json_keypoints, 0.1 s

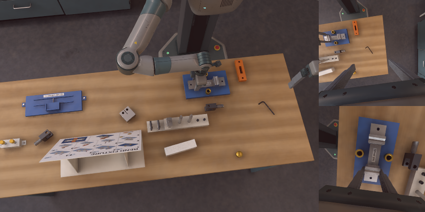R 455 -139 38, 0 0 -100, 100 -1 0, 50. L 644 249 376, 0 0 -100, 0 100 0, 128. Base. Camera 1017 -410 1413, -32 4 -95, 12 99 0
{"right": {"points": [455.1, -138.5, 157.8, 420.1, -138.7, 37.8, 490.0, -139.3, 37.8]}, "left": {"points": [644.3, 248.4, 496.4, 644.1, 322.5, 376.5, 644.0, 174.5, 376.3]}, "base": [0.0, 0.0, 0.000]}

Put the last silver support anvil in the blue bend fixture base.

{"right": {"points": [455.1, -137.7, 155.9, 410.2, -137.6, 35.9, 500.1, -138.5, 36.0]}, "left": {"points": [644.5, 249.1, 496.3, 644.1, 323.0, 376.3, 644.1, 175.0, 376.3]}}
